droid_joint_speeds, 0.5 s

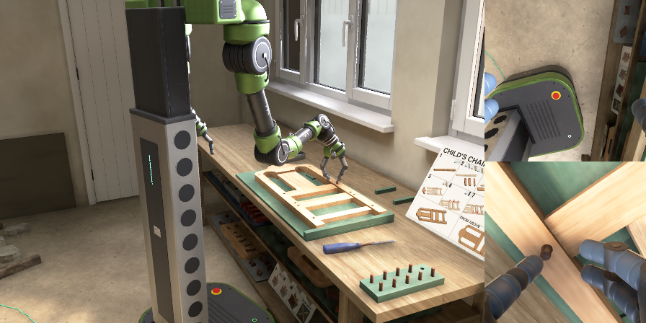R joints -14 15 85 -34 -79 -119, 593 -156 68, 0 1 -100, -68 73 1, 30, tips 0 -27 148, 12 20 147, -12 20 147. L joints 57 -20 130 39 -97 111, 277 401 115, -1 0 -100, 94 -35 -1, 111, tips 0 65 146, 12 -63 147, -12 -63 147. Torso joints 601. Base. Camera -853 -1361 774, 59 74 -32, 78 -63 -3

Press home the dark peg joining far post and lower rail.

[0.13, 0.03, 0.00, 0.17, 0.03, -0.11, 0.81, 0.000, 0.010, -0.004, 0.000, 0.000, 0.000, 0.000, 0.000, 0.000, 0.00, 0.00, 0.00, 0.00, 0.00, 0.00, 0.12, 0.000, 0.000, 0.000, 0.000, 0.000, 0.000, 0.000, 0.000, 0.000, 0.001, 0.000, 0.000, 0.000]
